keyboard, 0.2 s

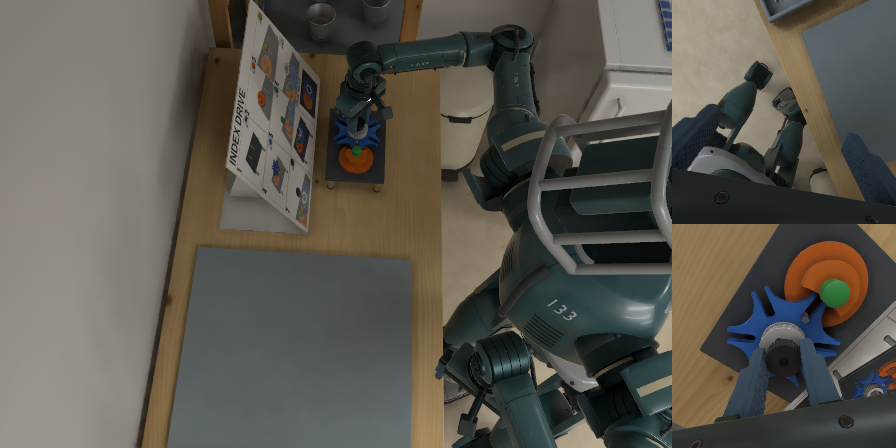R 83 1358 950, 0 100 0, -68 0 -73, 29. L 246 1172 300, 0 100 0, -76 0 64, 110. Base. Camera 1460, 2 89 46, 100 -3 0

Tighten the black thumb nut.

R> e5 x3
